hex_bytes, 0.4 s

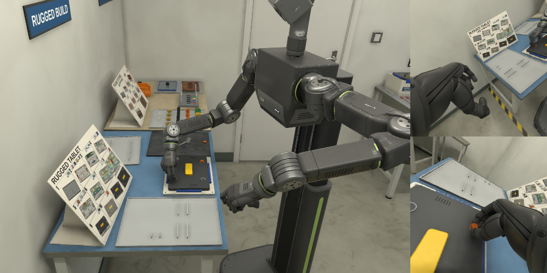R -109 833 1228, 16 98 -8, -21 -5 -98, 9, tips 12 29 104, 20 51 105, 5 49 105, -9 36 47, -18 35 43. L 110 569 708, 4 95 31, 99 0 -12, 26, tips 13 -13 90, 13 -66 92, 6 -36 62, -8 -34 55, -18 -32 50. Base. Camera 875, 1 46 89, 100 -3 0

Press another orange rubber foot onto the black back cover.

7C87FF7F9800800800FFF800800800800800800800800800800800800800800800800800800800800800AF7800800800800800800800800800800800800800800800800800800
